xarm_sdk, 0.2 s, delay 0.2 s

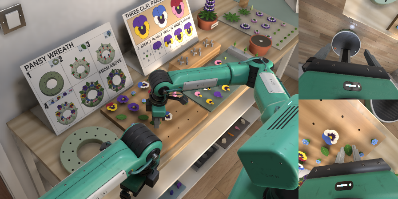R 510 -335 60, 0 1 -100, -55 84 0, 25. L 359 21 232, -1 0 -100, 0 -100 0, 110. Base. Camera 144 382 1019, 34 -60 -72, -85 -53 4
right.set_servo_cartesian([509.8, -335.1, 59.7, 179.8, 0.4, -146.7])
right.set_gripper_position(194)
left.set_servo_cartesian([358.8, 21.3, 231.7, -179.8, 0.5, 0.0])
left.set_gripper_position(850)
base.move(0.0, 0.0, 0.0)

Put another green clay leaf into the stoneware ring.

right.set_servo_cartesian([527.4, -295.9, 89.8, 179.9, 0.4, -139.5])
right.set_gripper_position(1)
left.set_servo_cartesian([358.6, 21.3, 231.8, -179.9, 0.5, 0.0])
